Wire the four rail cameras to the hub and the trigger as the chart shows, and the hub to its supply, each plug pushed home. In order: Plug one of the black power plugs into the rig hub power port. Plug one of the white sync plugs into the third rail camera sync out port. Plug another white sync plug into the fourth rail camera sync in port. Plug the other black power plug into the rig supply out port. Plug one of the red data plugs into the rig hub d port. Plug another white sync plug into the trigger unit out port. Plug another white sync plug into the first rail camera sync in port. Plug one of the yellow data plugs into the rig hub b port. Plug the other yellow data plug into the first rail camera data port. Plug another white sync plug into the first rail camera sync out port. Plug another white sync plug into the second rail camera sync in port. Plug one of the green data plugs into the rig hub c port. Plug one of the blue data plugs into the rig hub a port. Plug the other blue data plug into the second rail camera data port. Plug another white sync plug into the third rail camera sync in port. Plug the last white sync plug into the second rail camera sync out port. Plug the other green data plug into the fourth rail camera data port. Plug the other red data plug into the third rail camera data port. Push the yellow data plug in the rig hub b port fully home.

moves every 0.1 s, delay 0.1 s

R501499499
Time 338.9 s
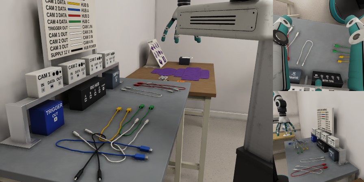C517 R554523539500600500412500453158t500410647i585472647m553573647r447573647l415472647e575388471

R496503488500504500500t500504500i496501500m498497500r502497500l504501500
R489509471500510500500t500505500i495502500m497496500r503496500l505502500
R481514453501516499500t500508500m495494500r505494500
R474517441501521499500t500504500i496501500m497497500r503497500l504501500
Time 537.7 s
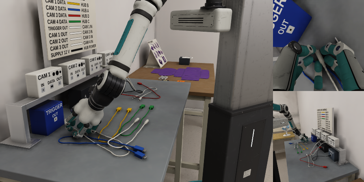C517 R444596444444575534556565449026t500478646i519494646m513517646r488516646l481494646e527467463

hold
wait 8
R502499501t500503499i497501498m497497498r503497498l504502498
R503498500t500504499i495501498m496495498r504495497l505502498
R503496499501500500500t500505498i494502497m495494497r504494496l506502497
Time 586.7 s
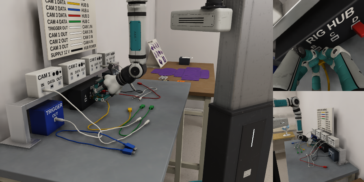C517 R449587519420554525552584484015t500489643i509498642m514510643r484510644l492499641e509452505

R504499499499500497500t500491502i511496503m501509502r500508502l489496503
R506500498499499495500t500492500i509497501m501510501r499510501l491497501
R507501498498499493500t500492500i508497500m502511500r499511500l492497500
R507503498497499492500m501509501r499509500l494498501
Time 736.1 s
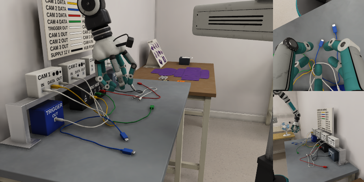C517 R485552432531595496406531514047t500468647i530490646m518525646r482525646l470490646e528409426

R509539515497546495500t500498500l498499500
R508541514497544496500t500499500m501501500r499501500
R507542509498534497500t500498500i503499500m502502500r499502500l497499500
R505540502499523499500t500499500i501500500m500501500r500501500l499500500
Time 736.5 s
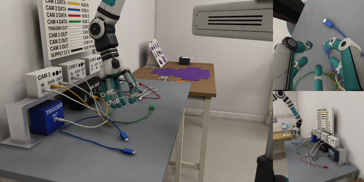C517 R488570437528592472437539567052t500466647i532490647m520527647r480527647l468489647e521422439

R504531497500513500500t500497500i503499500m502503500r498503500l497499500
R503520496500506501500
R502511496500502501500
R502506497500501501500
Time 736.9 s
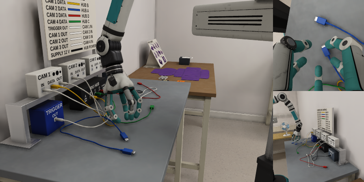C517 R489582436523591467449540576058t500463647i535489647m522530647r479530647l465489647e518432444

Rl499500500
R502500500
hold
hold
R501499499
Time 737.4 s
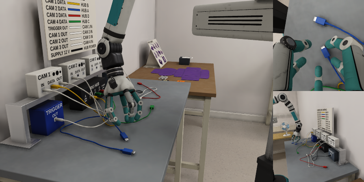C517 R489583436523592467450540577059t500463647i535489647m522531647r478531647l464488647e517434444

hold
R501499498
R501499498
R501499498
hold
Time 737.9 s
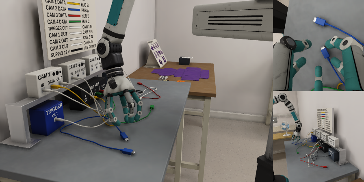C517 R489583435523592467450540577059t500463647i535489647m522531647r478531647l464488647e517434443

hold
R502511498498502499500t500502500i498500500m499498500r501498500l501500500
R501523497496504498500t500502499i497501499m499498499r501498499l502501499
R500526498496503498500t500506498i493502498m496494498r504494498l507502498
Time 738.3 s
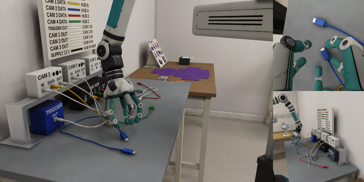C517 R489587435523591465452542577057t500464647i534489647m522530647r479530647l465488647e516435444

R499520499498502499500t500503500i497501500m498498500r502497500l503501500
R500511500t500503501i497501501m498497501r502497501l503501501
R500504502500500500500t500503501i497501501m498498501r502498501l503501501
R499502503t500505500i496502500m497496500r503496500l504501500
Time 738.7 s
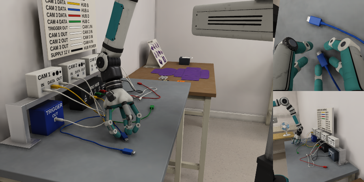C517 R488594434524589461454545577049t500468647i530490647m519526647r481526647l469490647e514445446

R500502503t500507500i494502500m496495500r504495500l506502500
R500502504i495502500m497495500l508503500
R499502504t500505500i495501500m497496500r503496500l505502500
Rt500505500i494502500m500500499r500500499l505502500
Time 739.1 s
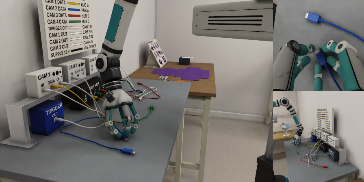C517 R488595436524589461454545576037t500475647i524492647m516521647r484521647l475492647e514447447

Rt500502499i497501499m497497499r503497499l503501499
Rt500504498i494502497m495494497r505494497l506502497
Rt500504497i494502496m493492496r506492496l507502496
R500499500r506494496
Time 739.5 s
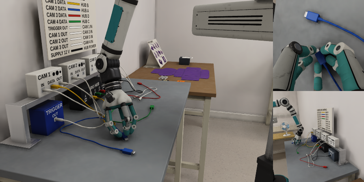C517 R487596436524589461454545576029t500480645i519494645m515518646r485518646l481494645e514447447

Ri497501498
hold
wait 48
R502499499
hold
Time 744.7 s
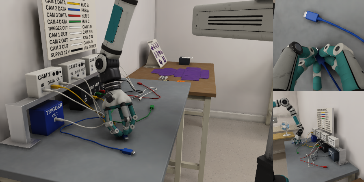C517 R487596437524589461454545576024t500482644i515495643m515515645r485514644l485495643e514448447

R501498499
R501496499
R502494499
R502492499
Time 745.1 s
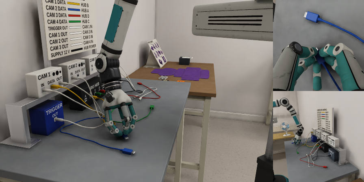C517 R487595436524589461454545576024t500482644i515495643m515515645r485514644l485495643e514447447

R501491500
R501490500
R501490501
R502490501
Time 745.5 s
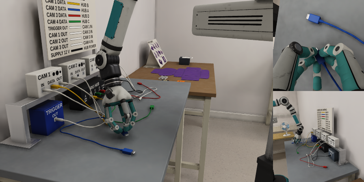C517 R487592436524589462454545577024t500482644i515495643m515515645r485514644l485495643e515444446

R502493500
R502496500
hold
R501498500
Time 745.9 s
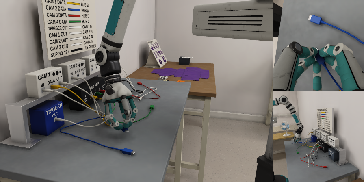C517 R488589437524589461454545577024t500482644i515495643m515515645r485514644l485495643e515442446

hold
hold
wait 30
R503489506
R505479515t500503498i495502497m491494495r509494495l505502497
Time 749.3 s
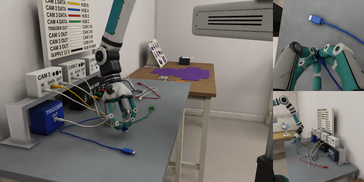C517 R487589437524589461454545576024t500482644i515495643m515515645r485514644l485495643e515442447

R508477524t500508496i488504493m487488491r513488491l512504493
R510481529t500508495m487488490r513489491l512504493
R510485530t500506497l509503494
R509490527t500503498
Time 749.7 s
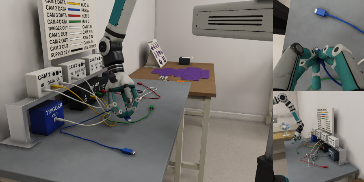C517 R490581446524589461454545577015t500488641i511497640m514510643r486510643l489496641e520435452

R507494520m487493492
R506496513
R504497507
R503498504
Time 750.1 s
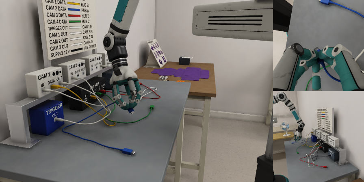C517 R493578455524589461454545576015t500489640i511497641m514510643r486510642l489497641e523433457

R502498502
hold
hold
hold
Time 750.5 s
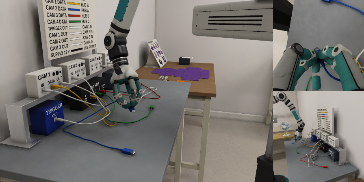C517 R493577457524589461454545576015t500489640i511497641m514510643r486510642l489497641e523433457

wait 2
B499501500
B497503500
B496506500
B496507500
